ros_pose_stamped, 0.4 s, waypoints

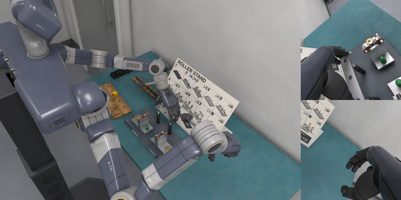R 370 -521 368, 0 0 -100, 100 0 0, 37, tips 15 21 124, 24 73 125, 6 73 125, -10 41 66, -22 39 60. L 479 -122 141, -6 3 -100, 1 100 3, 96, tips 15 22 118, 21 -113 120, 5 -112 122, -12 -107 122, -28 -105 102. Base. Camera -109 -775 1130, 42 56 -71, 79 -61 0
right_pose: {position: {x: 0.3699, y: -0.5210, z: 0.3677}, orientation: {x: -0.707, y: -0.707, z: -0.001, w: 0.002}}
right_gripper: {position: 0.0370}
right_thumb: {thumb_x: 0.0145, thumb_y: 0.0208, thumb_z: 0.1242}
right_index: {index_x: 0.0237, index_y: 0.0726, index_z: 0.1254}
right_middle: {middle_x: 0.0060, middle_y: 0.0729, middle_z: 0.1249}
right_ring: {ring_x: -0.0099, ring_y: 0.0406, ring_z: 0.0657}
right_little: {little_x: -0.0215, little_y: 0.0390, little_z: 0.0595}
left_pose: {position: {x: 0.4794, y: -0.1223, z: 0.1409}, orientation: {x: -0.005, y: -0.999, z: -0.016, w: 0.030}}
left_gripper: {position: 0.0960}
left_thumb: {thumb_x: 0.0153, thumb_y: 0.0221, thumb_z: 0.1176}
left_index: {index_x: 0.0209, index_y: -0.1132, index_z: 0.1201}
left_middle: {middle_x: 0.0046, middle_y: -0.1123, middle_z: 0.1221}
left_ring: {ring_x: -0.0123, ring_y: -0.1072, ring_z: 0.1218}
left_little: {little_x: -0.0281, little_y: -0.1052, little_z: 0.1017}
base: {forward: 0.0000, left: 0.0000, turn_left: 0.000}

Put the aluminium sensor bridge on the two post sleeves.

right_pose: {position: {x: 0.3698, y: -0.5196, z: 0.3684}, orientation: {x: -0.707, y: -0.708, z: -0.001, w: 0.001}}
right_gripper: {position: 0.0372}
right_thumb: {thumb_x: 0.0147, thumb_y: 0.0208, thumb_z: 0.1243}
right_index: {index_x: 0.0236, index_y: 0.0731, index_z: 0.1250}
right_middle: {middle_x: 0.0067, middle_y: 0.0721, middle_z: 0.1251}
right_ring: {ring_x: -0.0099, ring_y: 0.0406, ring_z: 0.0658}
right_little: {little_x: -0.0213, little_y: 0.0390, little_z: 0.0596}
left_pose: {position: {x: 0.4796, y: -0.1210, z: 0.1365}, orientation: {x: -0.003, y: -0.999, z: -0.014, w: 0.029}}
left_thumb: {thumb_x: 0.0140, thumb_y: 0.0141, thumb_z: 0.1200}
left_index: {index_x: 0.0208, index_y: -0.1007, index_z: 0.1240}
left_middle: {middle_x: 0.0043, middle_y: -0.1041, middle_z: 0.1235}
left_little: {little_x: -0.0281, little_y: -0.1052, little_z: 0.1018}
base: {forward: -0.0001, left: -0.0001, turn_left: 0.000}
